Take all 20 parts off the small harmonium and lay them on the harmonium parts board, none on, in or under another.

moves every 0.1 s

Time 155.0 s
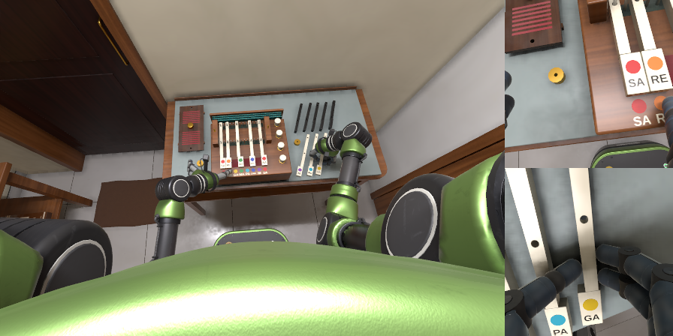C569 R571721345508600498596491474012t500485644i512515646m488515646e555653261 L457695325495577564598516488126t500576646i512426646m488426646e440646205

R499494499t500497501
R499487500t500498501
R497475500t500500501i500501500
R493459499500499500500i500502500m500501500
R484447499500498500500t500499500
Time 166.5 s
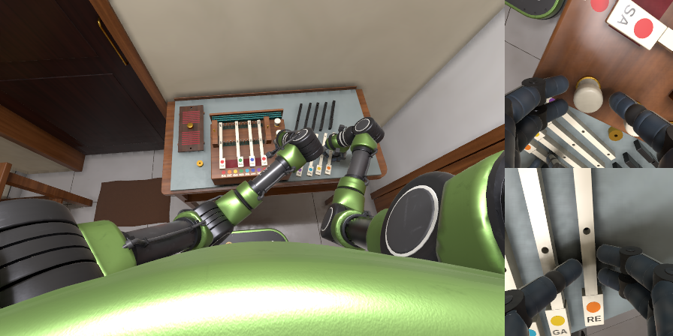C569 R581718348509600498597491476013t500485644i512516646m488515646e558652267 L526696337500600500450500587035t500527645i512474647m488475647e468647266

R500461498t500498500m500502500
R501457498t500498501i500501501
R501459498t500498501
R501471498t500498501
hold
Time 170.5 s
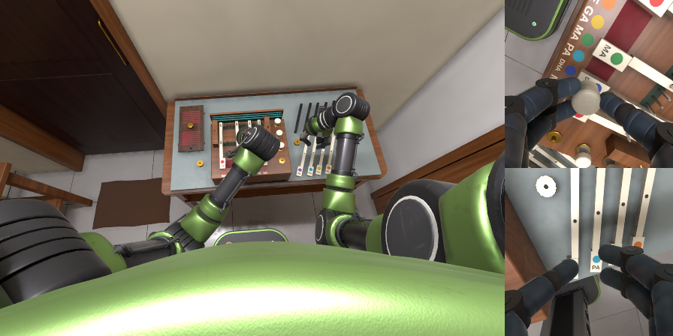C569 R553689349510600499599490488017t500482645i512517647m488517646e553653264 L491684331501600500450500587015t500517644i512485646m488483646e448653251

R427487502500491501500 L422499486t500487495
R427492501500491501500 L422498487
R428496500500491501500 L422499488t500489496i500509497m500512496
R430498498500491501500 L423503488t500487495m500513495
R432501497500491501500 L426511487t500485494i500511496m500514494
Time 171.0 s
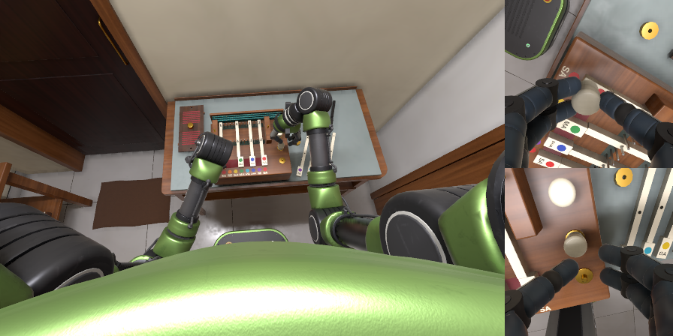C569 R525686350509600500600491500017t500482645i512517647m488517646e549652267 L461684327501600500450500587015t500516644i512485646m488483646e438654235

R440506497500492501500 L439528489t500483493i500513495m500516494
R450511498500494501500 L454545492t500482492m500517493
R467513499 L470561495i500513495
R482511499 L481569497
R493507500501499501500 L489569496
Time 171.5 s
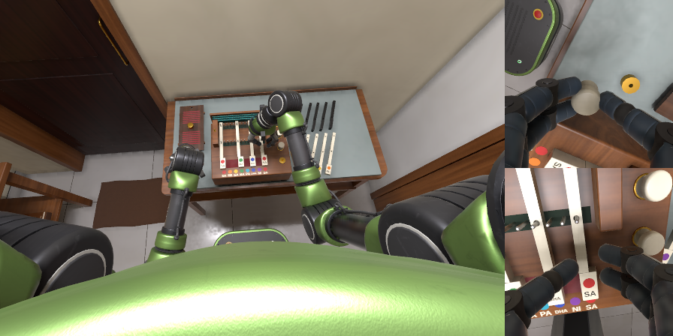C569 R508689349509600500599491508017t500482645i512517647m488517646e546652270 L444698324500600500450500587014t500516644i512485646m488483646e439652224

L495561496
L497544496
L499527496
R500499499500500500500
L500506498t500489496i500509497m500513495
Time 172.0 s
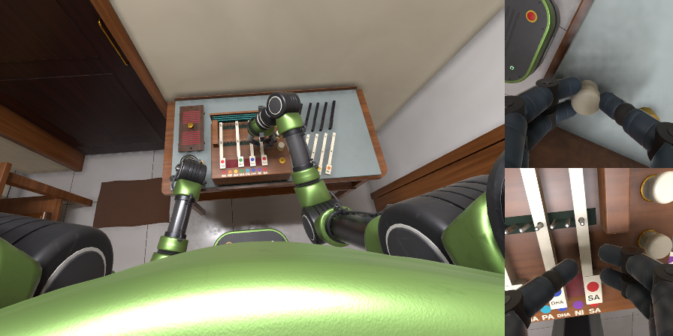C569 R507691349509600501599491508017t500482645i512517647m488517646e546652270 L442718323500600500450500587014t500516644i512485646m488483646e439652223

L500502499i500508497m500512495
hold
hold
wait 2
R501500499 L501499499
L502499500
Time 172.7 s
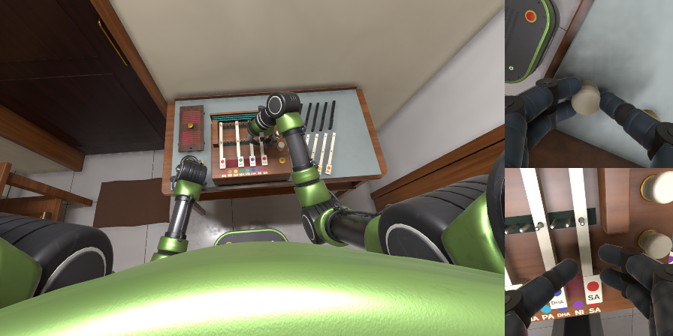C569 R507690349509600501599491508017t500482645i512517647m488517646e545652270 L442719323500600500450500587015t500516644i512485646m488483646e439652223

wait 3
L500500499
hold
hold
R500513498 Lt500494498i500504499m500506498
R500525497 Lt500499500i500501500m500501500
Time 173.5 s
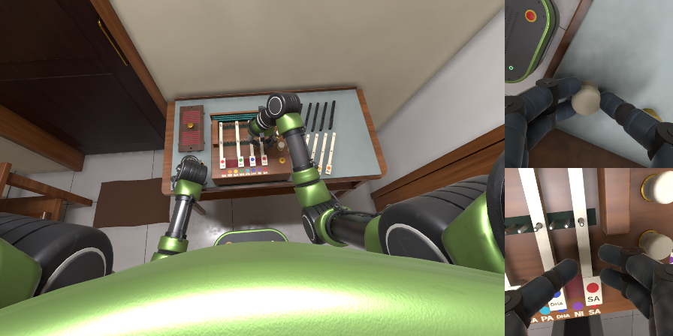C569 R507692349509600501599491508017t500482645i512517647m488517646e546652270 L442719323500600500450500587016t500517644i512485646m488483646e439652223

R500529496 L500499499t500501500i500499500m500499500
R500523497 L500497499t500502500i500497500m500497500
R500514498 L500491499t500503500i500496500m500496500
R500508499 L500484499t500507500i500491500m500493500
R500504499 L500473499t500507500
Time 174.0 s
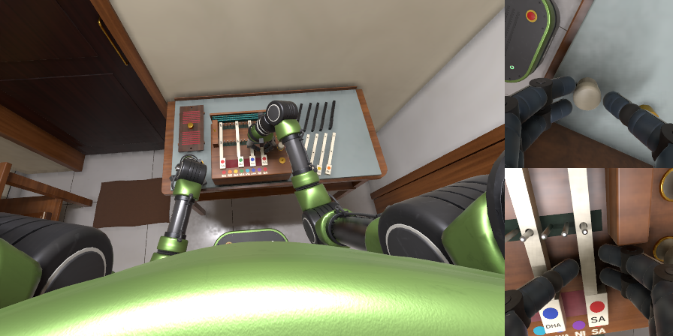C569 R506699349509600501599491508017t500483645i512517647m488517646e546652268 L442716323500600500450500587028t500523645i512478646m488477646e439652223

L500466500
L500471500
Rt500498501 L500482500
hold
R501502499
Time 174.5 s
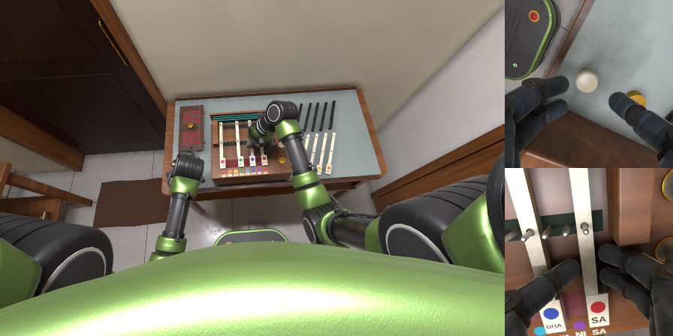C569 R506700349508600501599492508016t500483645i512517647m488517646e546652268 L442708324500600500450500587034t500526645i512475646m488474646e439652223

hold
Rt500497501
Rt500502501i500495500m500496500
Rt500503501i500494500m500495500
Rt500504500
Rt500505500i500496500m500495500
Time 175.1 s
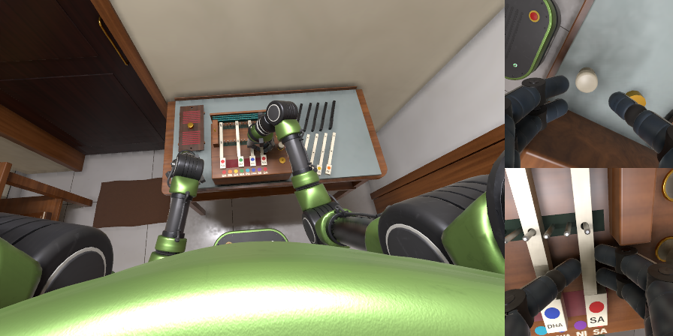C569 R506699349508600501599492508010t500486645i512513647m488512647e546652268 L442708324500600500450500587035t500526645i512475646m488474646e439652223

Rt500505498i500495498m500496499
Rt500515493i500486494m500489495
Rt500524486i500479489m500481490
Rt500524486
Rt500524486i500479489m500481490
R501498498503500500500i500479489
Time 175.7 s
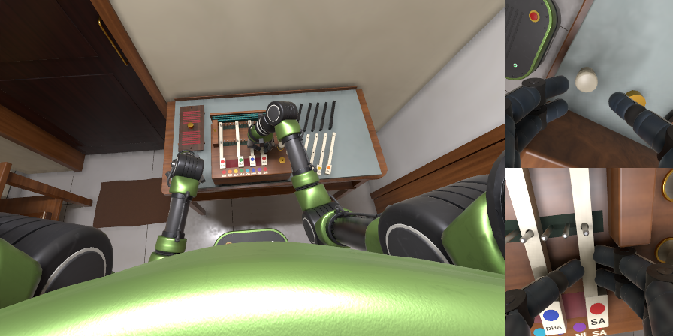C569 R506700349509600501599491508006t500488644i512511646m488511646e546652268 L442707323500600500450500587035t500526645i512475646m488474646e439652222

R500495497505500500500
R499489497506500500500t500524487
R498483498505500500500
R498477498
R498473498500500500500
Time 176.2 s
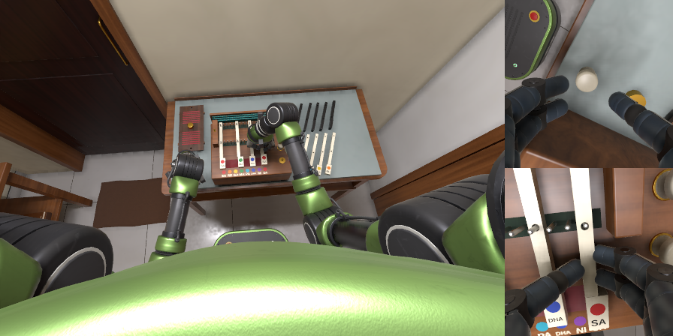C569 R506696348509599507599491508006t500488644i512511646m488511646e547653265 L442707323500600500450500587035t500526645i512475646m488474646e439652222

R499472499498500500500
R500475500496500500500
R501482500496500500500
hold
hold
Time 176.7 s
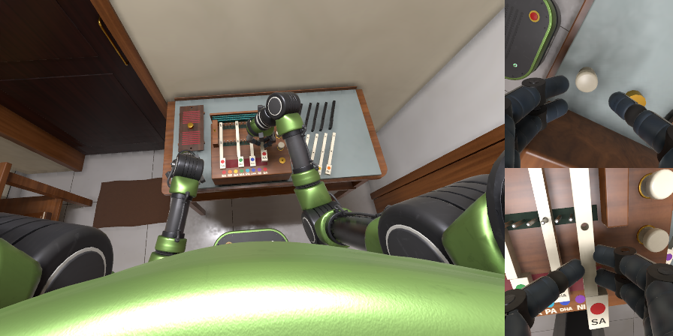C569 R506687348508600503599491508006t500488644i512511646m488511646e546652269 L442708323500600500450500587035t500526645i512475646m488474646e439652222

hold
hold
R512494499500502500500t500522488 L500487499
R525490499500504500500t500521489i500480490m500482491 L502474500
R545490499500507500500t500520490i500481491m500483492 L507457503
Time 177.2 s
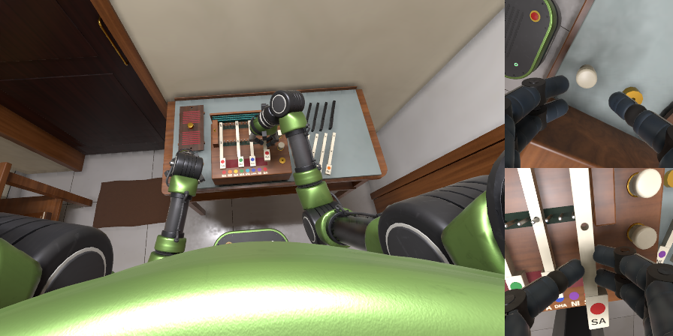C569 R510686348509600503599491506006t500488644i512511646m488511646e546652269 L442703324500600500450500587035t500526645i512475646m488474646e439652222

R561494498500509500500t500519491i500482491m500484492 L515447506
R572498499499510500500t500518492i500482492m500484493 L529448511
R578501500499511499500i500483492m500485493 L543456515
R580503500499512499500t500518492 L555471517
R581505499499512499500t500517492 L563483518
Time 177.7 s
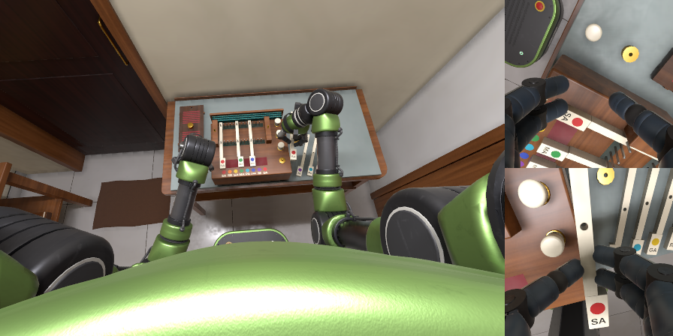C569 R537685349508600500599492492006t500488644i512511646m488511646e551653265 L455687329500600501450499587035t500526645i512475646m488474646e438653232

R580509498500511499500 L567492518
R578515496500510499500 L569496518
R575525495500508499500 L571498519
R571534495499506499500 L573498521
R567540496499505499500 L573498522
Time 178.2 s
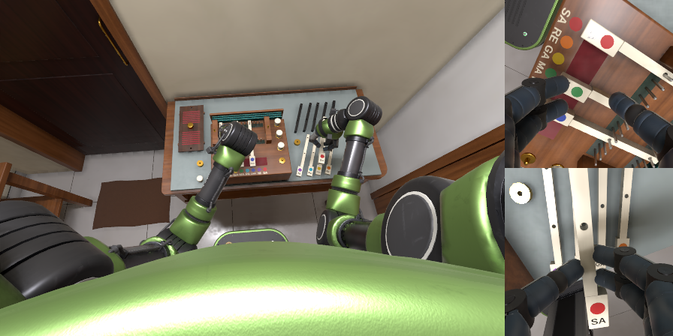C569 R566694348508600499598492480006t500487644i512511646m488511646e554653264 L482686337499600500450499587035t500526645i512475646m488474646e445654249

R564543498500505499500 L572497522
R561546498500504499500 L571498521
R557548498500504499500 L569498519
R541549496 L569499519
R525547496 L568501518
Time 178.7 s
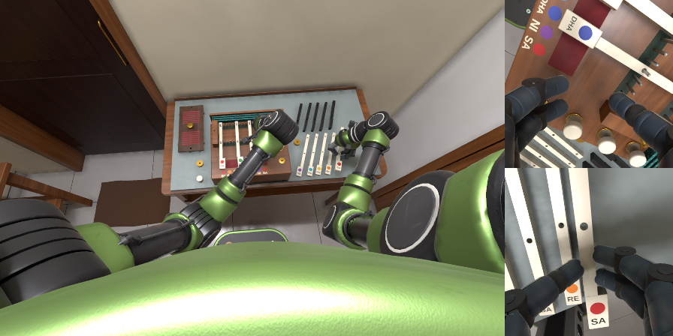C569 R588712347508600497597492475006t500487644i512511646m488511646e559652267 L509685345499600500450500587035t500526645i512475646m488474646e460649265

R510537497 L562504517
R503525499 L551508515
R500513500 L533510510
L516510505
hold
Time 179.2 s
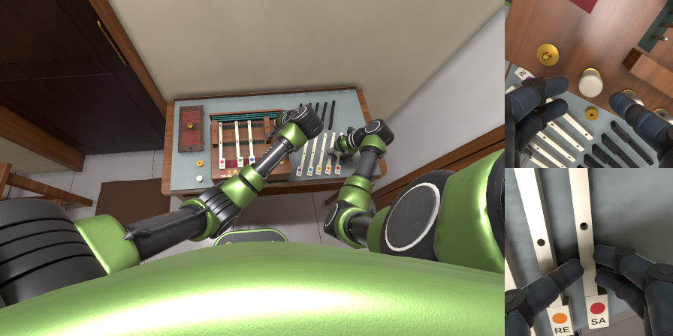C569 R589721347509600497596491475006t500487644i512511646m488511646e560652268 L525688350499600500450500587035t500526645i512475646m488474646e473642274

R499499499501500500500
hold
hold
hold
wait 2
R498498499
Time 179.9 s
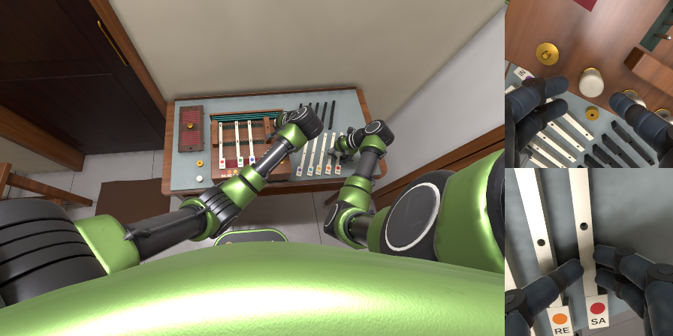C569 R589721347509600498596491475006t500487644i512511646m488511646e560652268 L525689350500600500450500587035t500526645i512475646m488474646e473642274

L498499499
hold
hold
hold
Rt500512495i500488495m500489495 L499506501
Rt500504499i500496499m500496499 L499512503
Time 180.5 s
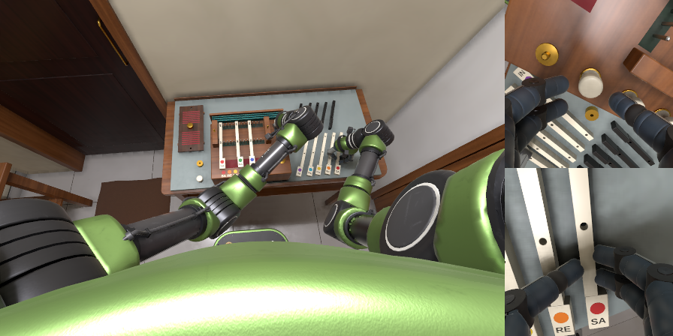C569 R589720347509600498596491475006t500487644i512511646m488511646e560652268 L525690350500600500450500587035t500526645i512475646m488474646e473642274

Rt500499500i500501500m500501500 L498516503
R499497499t500498500i500502500m500502500 L497517502
R499492500t500498500i500503500m500503500 L497514500
R498484500 L497510499
R495470500 L498505499
